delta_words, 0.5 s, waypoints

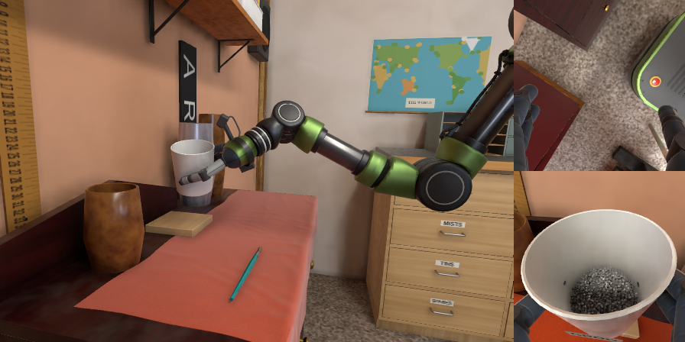R -140 114 672, -89 42 18, 7 -27 96, 78, tips 0 -46 145, 12 49 146, -12 49 147. L 187 510 223, -13 99 11, 96 9 26, 126, tips 0 75 145, 12 -74 147, -12 -74 147. Camera 1164, 0 16 99, 100 -3 0

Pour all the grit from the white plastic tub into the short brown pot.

R left 100 up 36 near 27 tipaway 17 tipright 2 close 15t500511499i500491500m500491500 L right 0 tipaway 0
